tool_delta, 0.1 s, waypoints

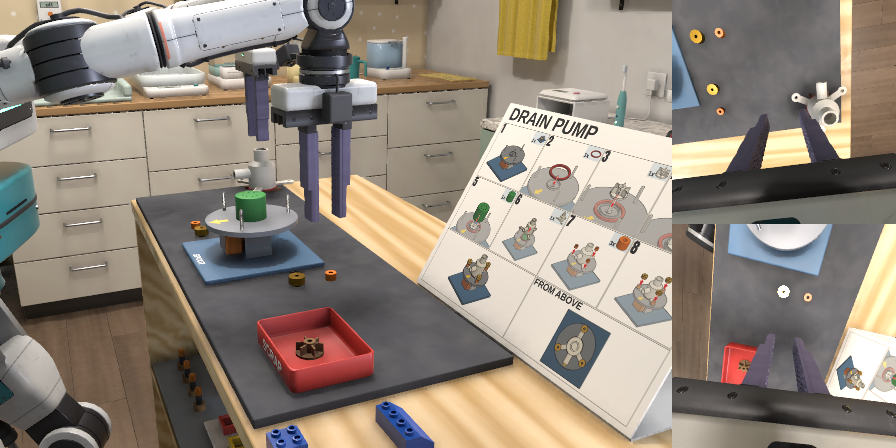R -15 269 860, 0 100 0, 89 0 46, 29. L -157 259 1347, 0 100 0, -39 0 92, 46. Camera 416, 0 32 95, 100 0 0

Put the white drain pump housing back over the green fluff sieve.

R500499500500500501500 L476555510500500500501
